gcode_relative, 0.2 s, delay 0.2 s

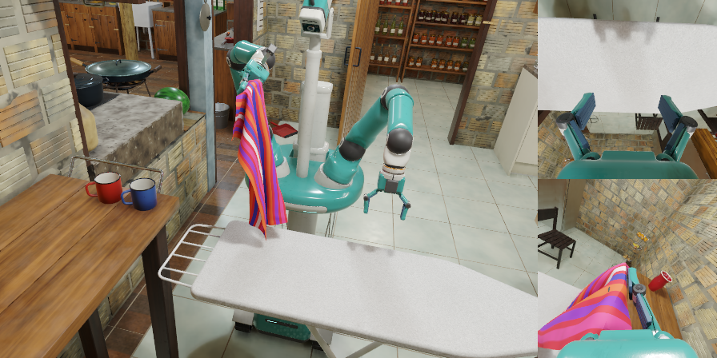R 561 -119 1396, 99 1 -16, 10 -82 57, 2. L 546 322 1059, 18 0 -98, 0 100 0, 96. Camera 1598 198 1737, -85 -19 -50, -24 97 5

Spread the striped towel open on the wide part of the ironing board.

T1 G91 G1 X16.4 Y45.0 Z-3.8 A-0.1 B0.4 C3.3 S0.4
